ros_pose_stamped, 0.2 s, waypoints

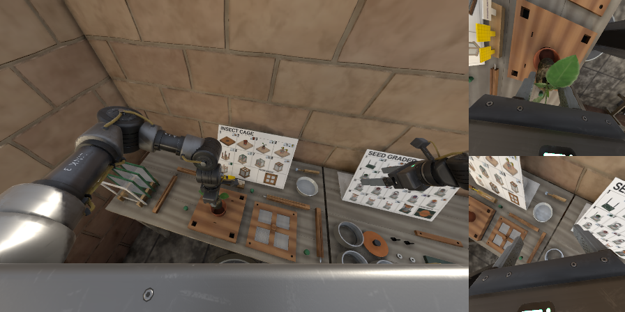R 406 -494 358, 45 21 -87, 42 -91 0, 100. L 399 84 179, 0 0 -100, -99 16 0, 44. Base. Head 0 52. Camera 125 0 829, 62 0 -79, 0 -100 0
right_pose: {position: {x: 0.4061, y: -0.4939, z: 0.3580}, orientation: {x: -0.943, y: -0.210, z: -0.252, w: 0.057}}
right_gripper: {position: 0.1001}
left_pose: {position: {x: 0.3987, y: 0.0838, z: 0.1789}, orientation: {x: -0.647, y: 0.763, z: 0.003, w: 0.000}}
left_gripper: {position: 0.0440}
base: {forward: 0.0000, left: 0.0000, turn_left: 0.000}
head: {pan: 0.001, tilt: 0.906}

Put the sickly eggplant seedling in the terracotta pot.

right_pose: {position: {x: 0.4061, y: -0.4939, z: 0.3579}, orientation: {x: -0.943, y: -0.210, z: -0.252, w: 0.057}}
left_pose: {position: {x: 0.3988, y: 0.0796, z: 0.1718}, orientation: {x: -0.656, y: 0.755, z: 0.002, w: 0.000}}
left_gripper: {position: 0.0395}
